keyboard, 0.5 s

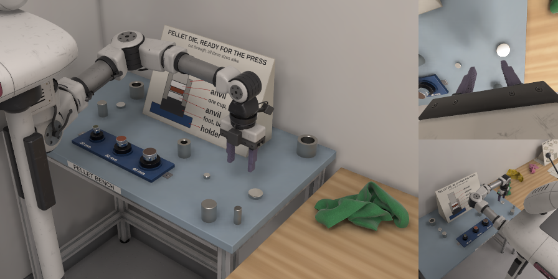R 86 898 1299, -1 100 1, 79 1 -62, 55. Base. Camera 992, 0 54 84, 100 0 0

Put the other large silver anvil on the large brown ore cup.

> d36 f17 s21
